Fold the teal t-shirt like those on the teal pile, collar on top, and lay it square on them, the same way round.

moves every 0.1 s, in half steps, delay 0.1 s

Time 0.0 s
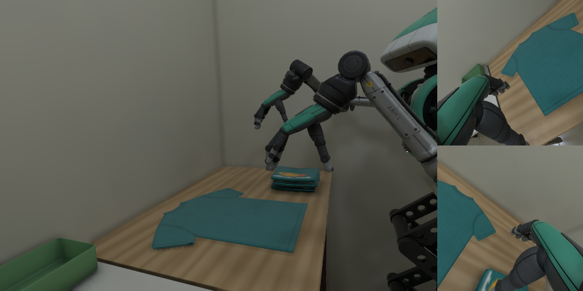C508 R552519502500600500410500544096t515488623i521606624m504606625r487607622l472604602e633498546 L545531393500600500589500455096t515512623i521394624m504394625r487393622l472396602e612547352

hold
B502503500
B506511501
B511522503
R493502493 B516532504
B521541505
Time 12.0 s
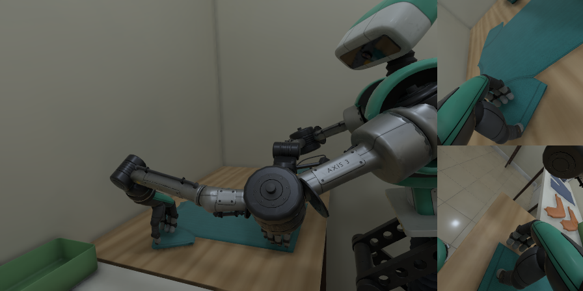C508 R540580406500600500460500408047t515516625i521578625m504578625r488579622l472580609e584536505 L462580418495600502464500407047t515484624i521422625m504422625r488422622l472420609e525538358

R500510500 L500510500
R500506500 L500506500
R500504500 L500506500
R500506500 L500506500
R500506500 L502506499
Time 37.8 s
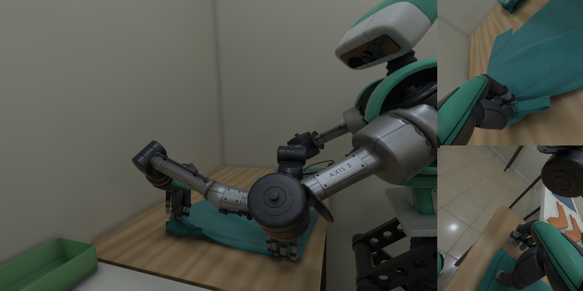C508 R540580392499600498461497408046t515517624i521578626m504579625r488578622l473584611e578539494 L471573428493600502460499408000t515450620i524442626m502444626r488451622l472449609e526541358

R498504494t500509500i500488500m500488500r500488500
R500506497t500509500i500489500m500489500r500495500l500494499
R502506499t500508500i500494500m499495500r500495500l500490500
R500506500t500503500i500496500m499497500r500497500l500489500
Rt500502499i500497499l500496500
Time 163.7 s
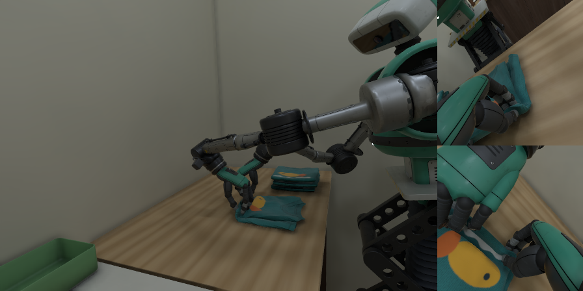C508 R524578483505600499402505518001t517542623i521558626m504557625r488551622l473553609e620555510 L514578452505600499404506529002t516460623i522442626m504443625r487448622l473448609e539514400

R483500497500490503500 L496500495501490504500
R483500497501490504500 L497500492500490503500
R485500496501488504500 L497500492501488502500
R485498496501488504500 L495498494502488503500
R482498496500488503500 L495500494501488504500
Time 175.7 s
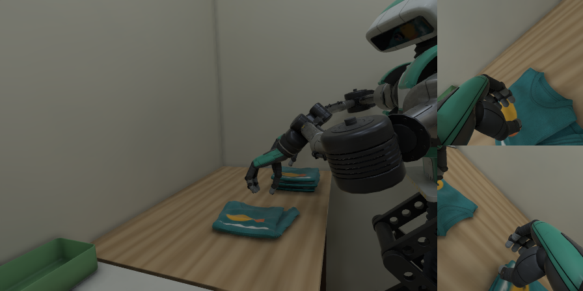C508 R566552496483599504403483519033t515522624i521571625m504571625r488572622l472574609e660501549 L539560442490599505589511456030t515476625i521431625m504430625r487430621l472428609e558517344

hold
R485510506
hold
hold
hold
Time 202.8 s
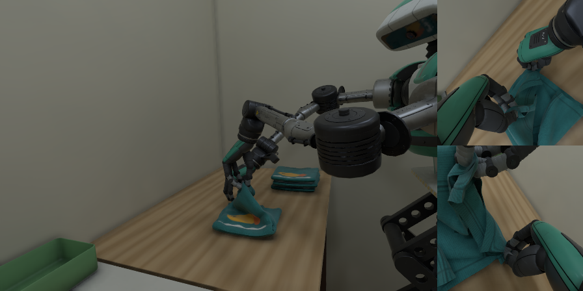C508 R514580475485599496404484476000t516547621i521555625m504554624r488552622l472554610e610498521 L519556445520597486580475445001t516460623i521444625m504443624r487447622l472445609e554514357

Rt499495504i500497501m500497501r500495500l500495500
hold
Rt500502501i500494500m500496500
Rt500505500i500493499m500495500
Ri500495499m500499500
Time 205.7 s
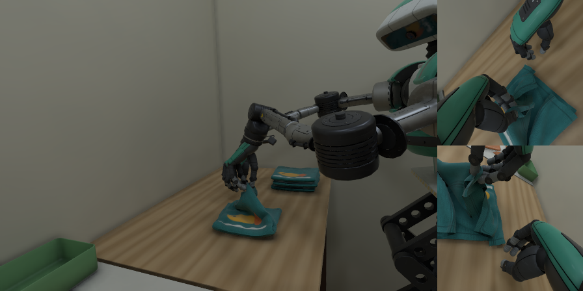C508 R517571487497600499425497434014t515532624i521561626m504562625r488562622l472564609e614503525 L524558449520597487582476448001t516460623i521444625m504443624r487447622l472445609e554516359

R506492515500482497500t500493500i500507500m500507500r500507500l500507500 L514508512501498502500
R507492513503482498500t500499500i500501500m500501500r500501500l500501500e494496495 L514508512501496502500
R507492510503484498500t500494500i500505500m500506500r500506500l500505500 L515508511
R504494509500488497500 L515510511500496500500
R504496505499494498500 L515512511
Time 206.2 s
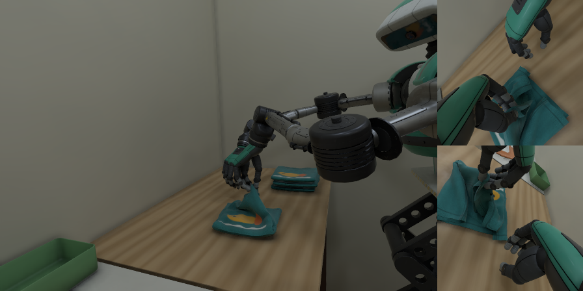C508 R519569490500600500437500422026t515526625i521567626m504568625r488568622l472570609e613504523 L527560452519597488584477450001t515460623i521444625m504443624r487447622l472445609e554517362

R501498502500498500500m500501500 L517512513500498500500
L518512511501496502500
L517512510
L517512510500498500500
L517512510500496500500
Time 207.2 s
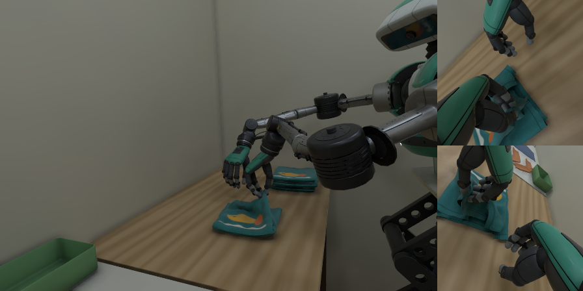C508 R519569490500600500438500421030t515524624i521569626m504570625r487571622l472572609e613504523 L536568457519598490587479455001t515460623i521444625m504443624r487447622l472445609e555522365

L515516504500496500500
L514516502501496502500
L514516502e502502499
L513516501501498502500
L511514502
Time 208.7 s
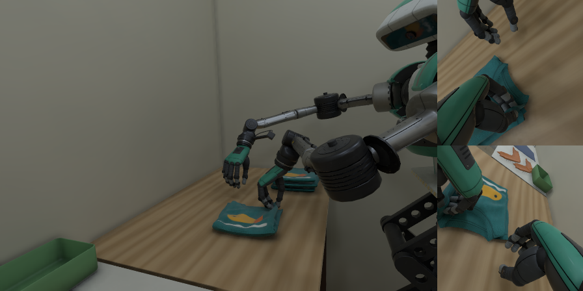C508 R519569490500600500438500421030t515524624i521569626m504570625r487571622l472572609e613504523 L545579458516598493590483460001t515460623i521444625m504443624r487447622l472445609e557527366

hold
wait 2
L497494500
L496488498
L493486497499502498500
L493484497
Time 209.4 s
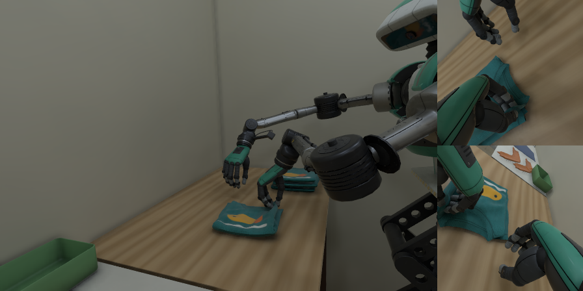C508 R519569490500600500438500421030t515524624i521569626m504570625r487571622l472572609e613504523 L544577458516598493590482460001t515460623i521444625m504443624r487447622l472445609e557526365

L492482496499502498500
L491482494
L491480494499502498500
L491478494
L488478494499502498500
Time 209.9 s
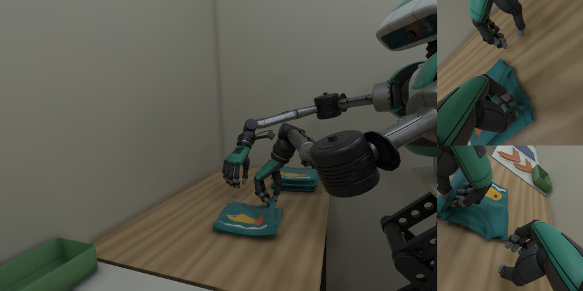C508 R519569490500600500438500421030t515524624i521569626m504570625r487571622l472572609e613504523 L541572457517598491589481459001t515460623i521444625m504443624r487447622l472445609e556524365

L488478494499504498500
L487476492
L489476491499502498500
L487476489499504498500
L485476489499504498500
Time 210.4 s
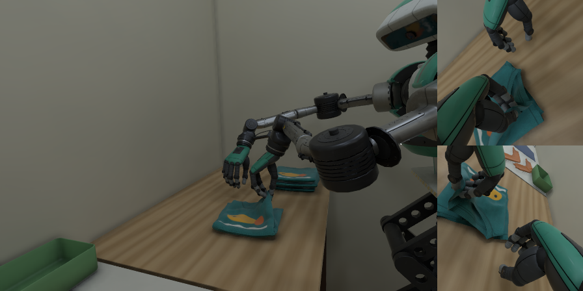C508 R519569490500600500438500421030t515524624i521569626m504570625r487571622l472572609e613504523 L538566455518598490587479456001t515460623i521444625m504443624r487447622l472445609e555521363

L483476487499502498500e495482489
L485478486499502498500
R500500497500506500500 L484478485499504498500
R498500494500512500500 L484476485499504498500
R497500492500516500500 L485476483499504498500
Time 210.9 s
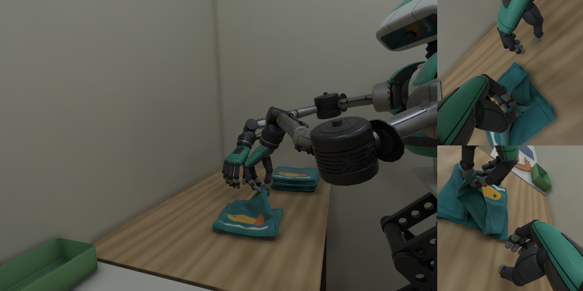C508 R519569490500600500435500424030t515524624i521569626m504570625r488571622l472572609e613503524 L534560451520597488586477454001t515460623i521444625m504443624r487447622l472445609e554517360

R497500492500518500500i500501500 L484478482500504497500
R497500490500522500500 L483480480
R496500488500522500500 L486482481499502498500
R495500486500524500500 L486482481499504498500
R495502486501526502500l500501500 L486482481
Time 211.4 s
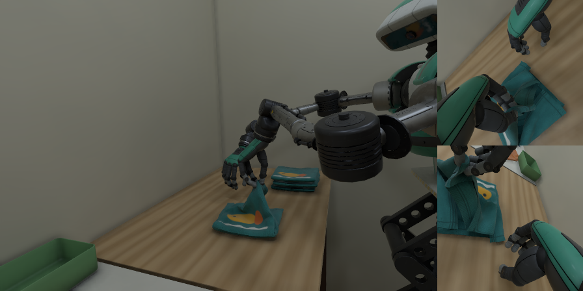C508 R518569487500600500421500439031t515524624i521570626m504570625r488571622l472572609e614500525 L529555446521597488584476451001t515460623i521444625m504443624r487447622l472445609e554515356

R495502486501526502500e495470496 L488482479500504500500
R497500485500526500500 L489482478500504500500
R497500485500526500500 L490484480500504500500
R497504485500524500500t500499500m500501500r500501500 L492488479
R495504486500522500500 L490488480500502500500
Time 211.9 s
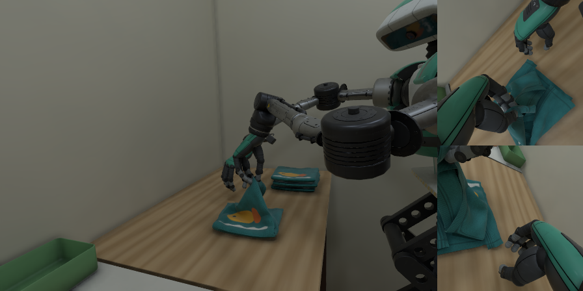C508 R517570483500600500409500460031t515524624i521570626m504570625r487571622l472573609e612493523 L526550440521597487582476449001t515460623i521444625m504443624r487447622l472445609e555513351

R495504486500522500500 L491488481500504500500
R495502489500520500500 L493488483
R497502490500518500500 L493490483500502500500
R499502491500518500500 L494490485500502500500
R497502490500516500500 L494490485500502500500
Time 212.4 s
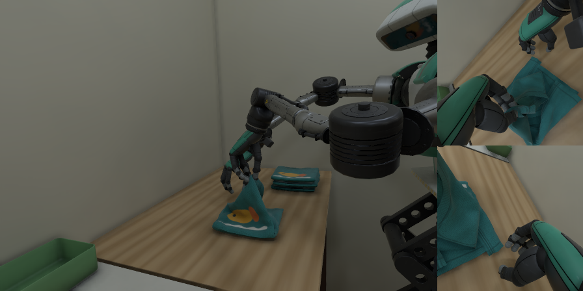C508 R516571480500600500403500477032t514523624i521570626m504571626r487571622l472573609e609488519 L524548435520597487581476447001t515460623i521444625m504443624r487447622l472445609e556511347

R499502491501514502500 L495490486
R500502493501510502500 L496492491500502500500
R499500496500506500500 L498496494
hold
hold
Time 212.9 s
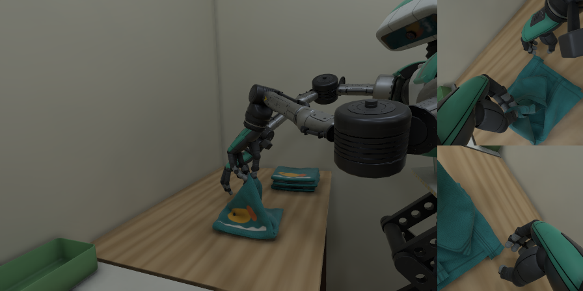C508 R515572479500600500401500485032t514523624i521570626m504571626r487572622l472573609e608487517 L523546433520597486580476445001t515460623i521444625m504443624r487447622l472445609e557511346

hold
hold
R498500494500502500500t501499500i500501500m500501500r500501500l500501500
R495502489500504500500t501498500i500502500m500502500r500502500l500502500
R492504486500506500500t500497500i500503500m500503500r500503500l501503500
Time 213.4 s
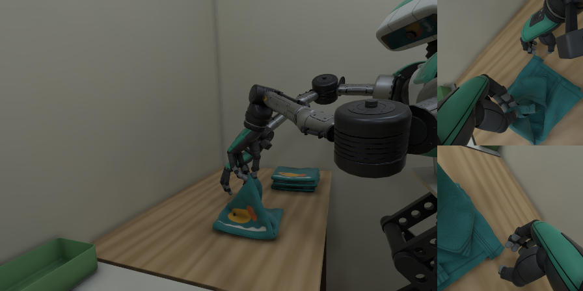C508 R515572478500600500401500487034t515522624i521571626m504572626r487572622l472574609e607487516 L523546433520597486580476445001t515460623i521444625m504443624r487447622l472445609e557511346

R491504484501506502500t500498500m500501500r500501500
R490506483501506502500t500497500i500503500m500503500r500503500l500503500
R490508483500508503500t500498500m500501500r500501500l500502500e491516487
R490512483498508501500t500497500i500503500m500503500r500503500l500503500e493522490
R491512487500506503500e493522490
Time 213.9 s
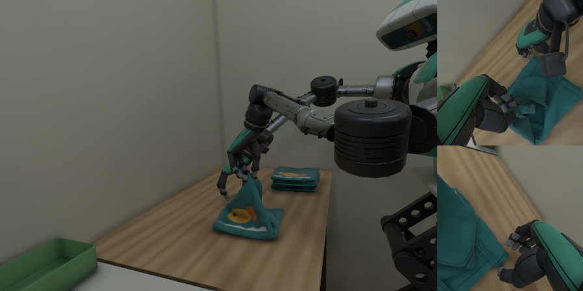C508 R512574473499600500400499493041t515519624i521575626m504575626r487575622l473578609e604490513 L523546433520597486580476445001t515460623i521444625m504443624r487447622l472445609e557511346

R493516487500504503500t500498500i500502500m500502500r500502500l500502500e494524492
R493514490500504503500t500498500m500502500r500502500e496520495
R495516494l500501500e495522496
R496512495501502502500e499520498
R498510497e500518500
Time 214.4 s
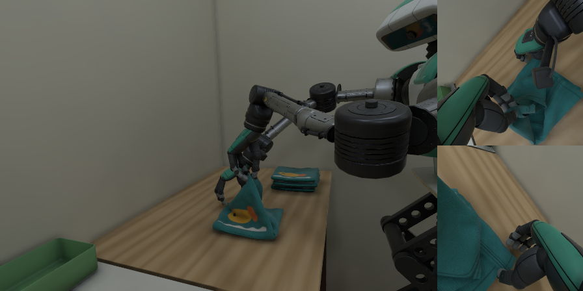C508 R510578471497600500400497496046t515516624i521577626m504578626r487578622l473580609e603496511 L523546433520597486580476445001t515460623i521444625m504443624r487447622l472445609e557511346

R502514499e501520502
R502514499
R498508501
R500508500
Rt500502500i500498500m500497500r500497500l500498500
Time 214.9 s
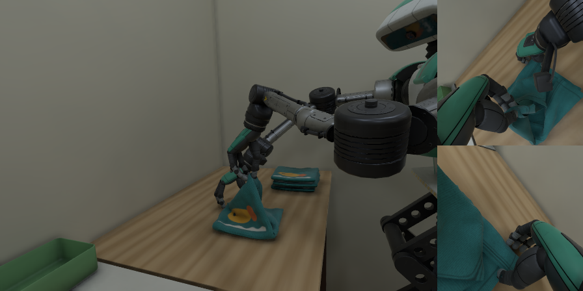C508 R510582471497600500400497496046t515516624i521577626m504578626r487578622l473580609e603499511 L523546433520597486580476445001t515460623i521444625m504443624r487447622l472445609e557511346

R500500500t501507499i500496499m500498499r500493500l500493500
R499500498t501513498i500492499m500496499
R497500500t501519496i500489498m500495499r500494500l500495500
Rt501518496i500490498m500494499l500497500
Rt501513497i500492498m500494499r500496500l500496500
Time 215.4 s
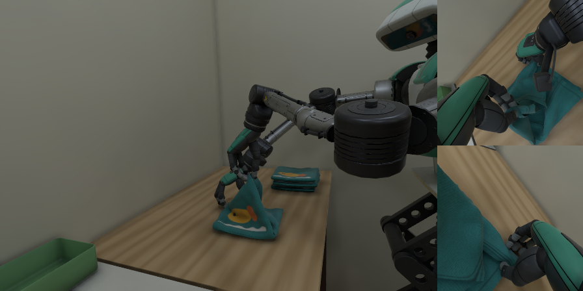C508 R509582471497600500400497496019t516534621i521566624m504572624r487570622l472572609e603500511 L523546433520597486580476445001t515460623i521444625m504443624r487447622l472445609e557511346

R499500498t501508498i500494499m500494499r500495500l500495500
R497500500t500505499i500495499r500495500l500495500
R497500500t500504499i499495500m500496500r500496500l500496500
R497498500t500504499i499495499m500496500r500496500l500496500
Rt500504499
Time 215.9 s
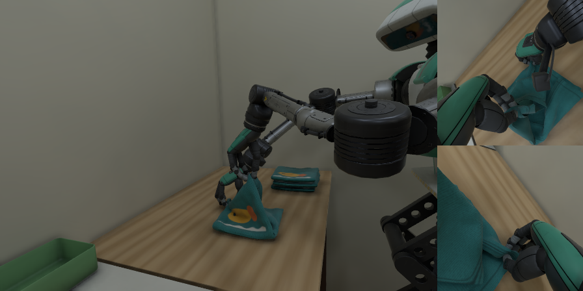C508 R509582471497600500400497496004t517542620i520559623m504565624r487564622l472566609e603500510 L523546433520597486580476445001t515460623i521444625m504443624r487447622l472445609e557511346

R498500501t500505499i500495499m500497500r500497500l500497500
Rt500505499m500497500r500497500l500497500
R499500498t500505499i500495499
R499500498t500506498i500494498m500497499r500497500l500497500
R497500500t500507498i500493498m500497499
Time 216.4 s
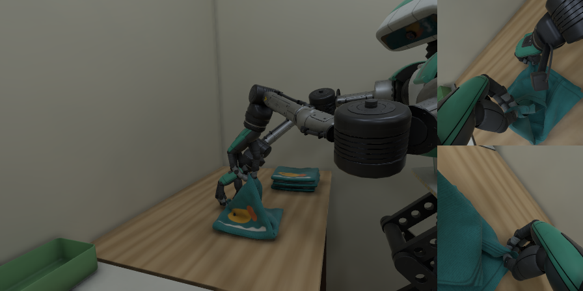C508 R508582470497600500400497496001t516543620i521559624m504561624r487559622l472561609e602500510 L523546433520597486580476445001t515460623i521444625m504443624r487447622l472445609e557511346

Rr500498500
R498500501l500499500
R497500502t500508497i500492498m500497500r500498500l500498500
hold
Ri500491497
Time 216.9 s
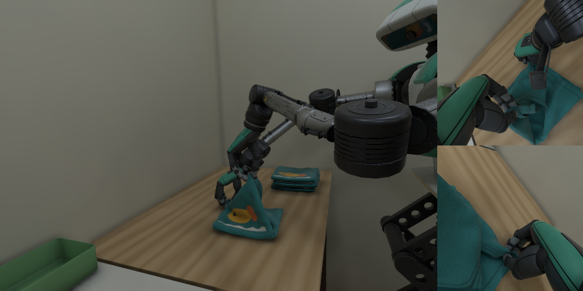C508 R507582471497600500400497496001t517543621i521558624m504559624r487556622l472558609e602501509 L523546433520597486580476445001t515460623i521444625m504443624r487447622l472445609e557511346

Rt500509497i499491497m500497499r500499500l500499500
hold
R504498499500500503500m500496499r500499500
R506494498499500506500t500510496i500490497r500499500l501499500
R507494500499500506500
R507494500500500507500r500499500l500498500
R509494499500500510500i499490497m501496499r500498500
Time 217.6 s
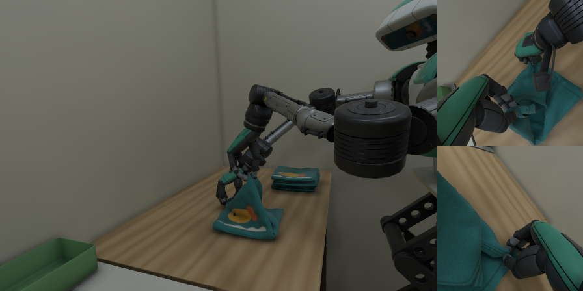C508 R508581471493600500400493497000t517543621i521558625m504558624r487555622l473557609e604500512 L523546433520597486580476445001t515460623i521444625m504443624r487447622l472445609e557511346

R512494499500500510500t501511496
R513496498499500508500
R513498498499500508500i499489496m500496498l500499500
R512500496499500508500t501512495r500499500e508502511
R513502498500500507500
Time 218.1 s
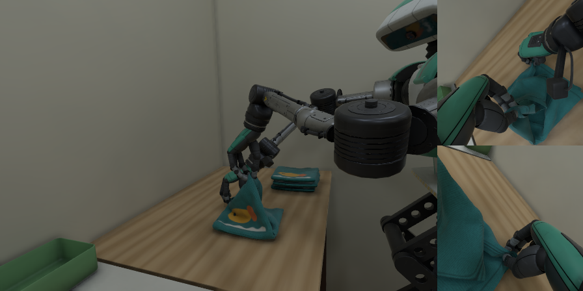C508 R511580470484599499401484497000t516543622i520558625m504558625r487553622l472555609e606501516 L523546433520597486580476445001t515460623i521444625m504443624r487447622l472445609e557511346

R510502497500500507500
R508502497499500506500
R503500498500500503500
R502500499
hold
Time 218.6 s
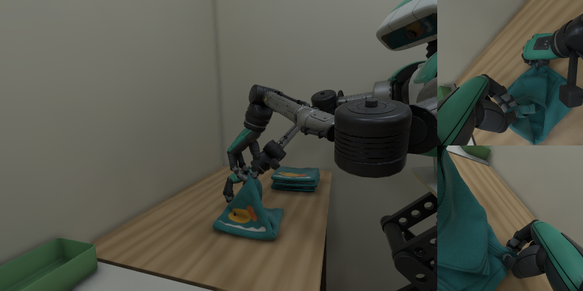C508 R513581469480598500402480497000t516543622i520558625m504557625r487552622l472555609e608502518 L523546433520597486580476445001t515460623i521444625m504443624r487447622l472445609e557511346

hold
R500496500
R498492501
R497490502
R497490502
R498490501500502497500
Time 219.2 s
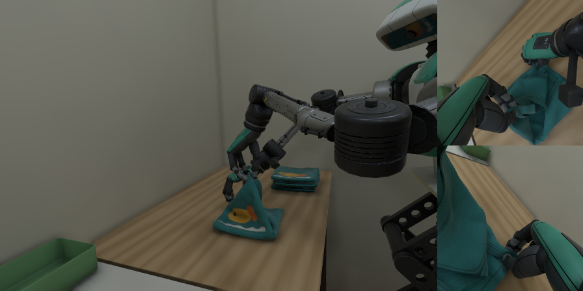C508 R512579470480598500402480497000t516543622i520558625m504557625r487552622l472555609e608501518 L523546433520597486580476445001t515460623i521444625m504443624r487447622l472445609e557511346

R500490500
R503492500
R506492501
R507494500500500497500
R510496497
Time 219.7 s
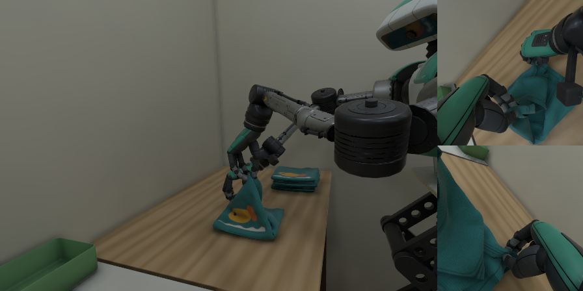C508 R513577470481598500402481497000t516543622i520558625m504557625r487552622l472555609e608499518 L523546433520597486580476445001t515460623i521444625m504443624r487447622l472445609e557511346

R512498496
R510500497499500498500
R510504497499500496500
R509504499
R509504499
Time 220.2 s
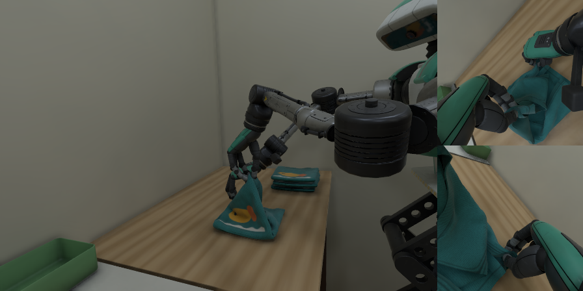C508 R516577469484599500401484497000t516543622i520558625m504557625r487552622l472555609e609499519 L523546433520597486580476445001t515460623i521444625m504443624r487447622l472445609e557511346

R507506500500500497500
R504508499
R504506499
R504506499500500497500
R504504499
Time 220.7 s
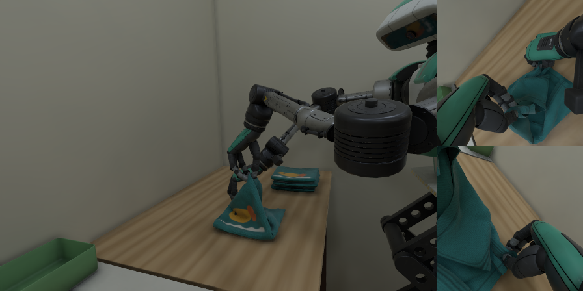C508 R517579469485599500401485497000t516543622i520558625m504557625r487552622l472555609e609499519 L523546433520597486580476445001t515460623i521444625m504443624r487447622l472445609e557511346

hold
hold
hold
R498498501
R494496502e496490495
R491494501499500498500
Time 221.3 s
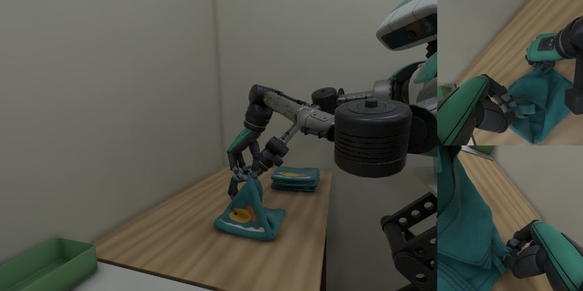C508 R517579469486599500401486497000t516543622i520558625m504557625r487552622l472555609e608499519 L523546433520597486580476445001t515460623i521444625m504443624r487447622l472445609e557511346

R490492503
R490490503500500497500
R488488501
R487488502
R488488504499500498500
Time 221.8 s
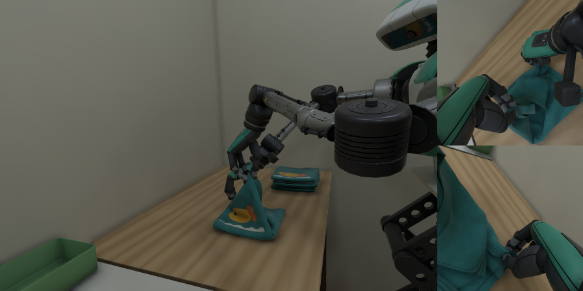C508 R514577470488599500401488497000t516543622i520558625m504557625r487552622l472555609e607497517 L523546433520597486580476445001t515460623i521444625m504443624r487447622l472445609e557511346

R490486503499500496500
R490486503
R490486503500500497500
R492488503501500494500
R494488502
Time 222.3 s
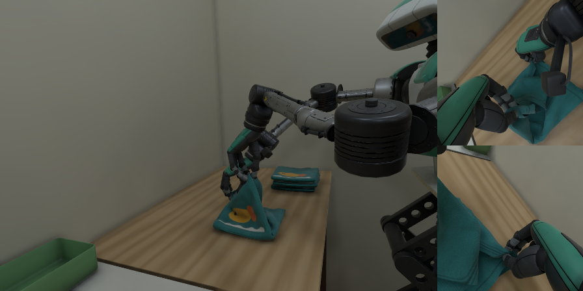C508 R511574470492600500400492497000t516543622i520558625m504557624r487552622l472555609e605495515 L523546433520597486580476445001t515460623i521444625m504443624r487447622l472445609e557511346

R492488503500500497500
R494490502500500497500
R496492501500500497500
R497494500
Rt501512495
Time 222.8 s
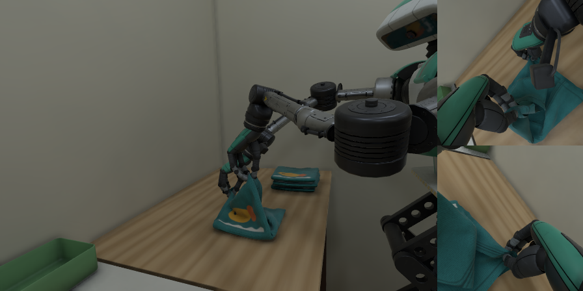C508 R510572471495600500400495497000t516543622i520558625m504557624r487552622l472555609e605494514 L523546433520597486580476445001t515460623i521444625m504443624r487447622l472445609e557511346

hold
hold
R504500499499500498500
R507500500499500496500
R509500499
R509498496499500496500
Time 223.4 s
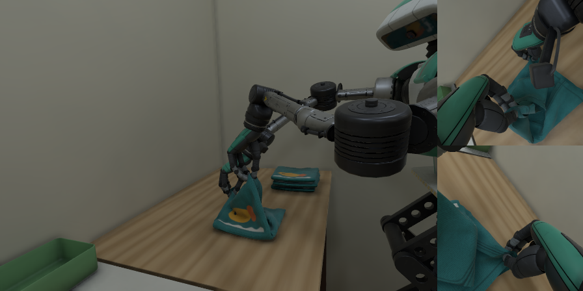C508 R511572471496600500400496497000t516543622i520558625m504557624r487552622l472555609e605494514 L523546433520597486580476445001t515460623i521444625m504443624r487447622l472445609e557511346

R511500495501498494500
R512502496501498494500
R512506496500500493500e498494497
R510506497500500493500
R509508496500500493500
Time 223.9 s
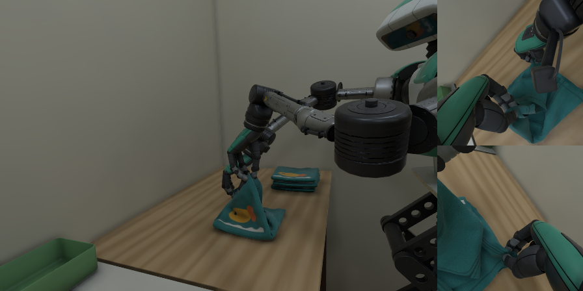C508 R514573469502600500400502496000t516543622i520558625m504557624r487552622l472555609e605493514 L523546433520597486580476445001t515460623i521444625m504443624r487447622l472445609e557511346

R509510499500500493500 L500498500
R509512499501500492500
R506514498501500492500
R503514498500500493500
R502514499500500493500
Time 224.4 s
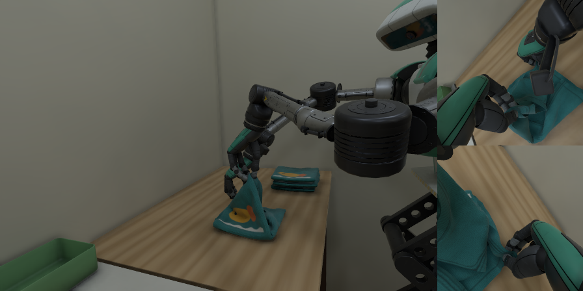C508 R516576469509600500401509497000t516543622i520558625m504557624r487552622l472555609e604495512 L523546433520597486580476445001t515460623i521444625m504443624r487447622l472445609e557511346

R500510500
R497510500499500496500
R497510500499500496500
R499508498500500497500
R500502500502500499500m500496499
